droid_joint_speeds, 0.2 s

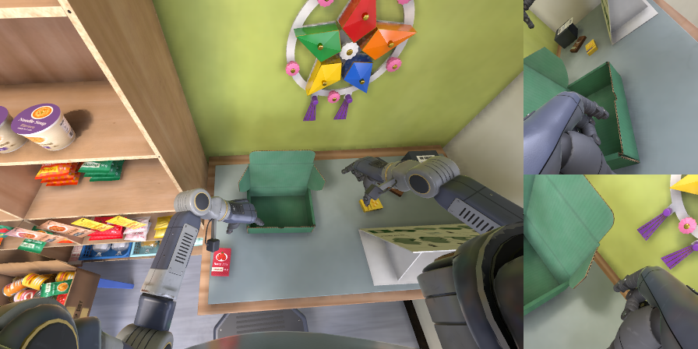R joints 94 69 -113 108 59 -39 6, 414 -319 1094, 0 0 -100, 95 31 0, 68, tips 15 -10 124, 15 104 124, 6 43 74, -10 40 66, -21 39 60. L joints 8 2 -24 89 35 -76 -70, 362 17 978, 1 -1 -100, -15 99 -1, 65, tips 15 8 124, 15 -101 125, 7 -43 74, -10 -40 66, -21 -39 60. Torso joints 841. Base. Head -6 57. Camera 101 -9 1689, 54 -5 -84, -10 -99 0

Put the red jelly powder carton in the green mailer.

[0.00, 0.00, 0.00, 0.00, 0.00, 0.00, 0.00, 0.29, 0.000, 0.000, 0.000, 0.000, 0.000, 0.000, 0.000, 0.000, 0.000, 0.000, 0.000, 0.000, 0.000, 0.000, 0.000, 0.35, -0.42, 0.38, 0.38, -0.01, -0.65, -0.94, 0.31, 0.000, 0.008, -0.005, 0.000, -0.006, -0.005, 0.000, 0.000, 0.000, 0.000, 0.000, 0.000, 0.000, 0.000, 0.000, 0.000, 0.000, 0.000, 0.00, 0.00, 0.00]
